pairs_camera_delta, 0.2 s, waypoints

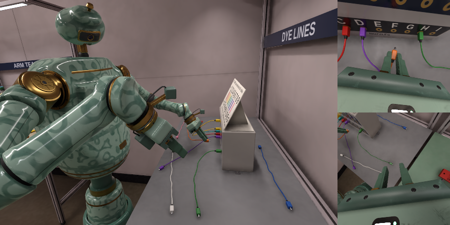R 23 95 462, 59 61 52, 53 19 -83, 30. L 208 148 1026, 62 79 -3, -41 29 -86, 13. Base. Camera 528, -8 -96 -28

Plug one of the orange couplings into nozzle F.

R: position x=+1 y=+0 z=+0 | L: position x=+28 y=+8 z=-8 rotation rx=-0.6 ry=-7.7 rz=-2.1 grip=-13 | base forward=+0 left=+0 turn_left=+0.0
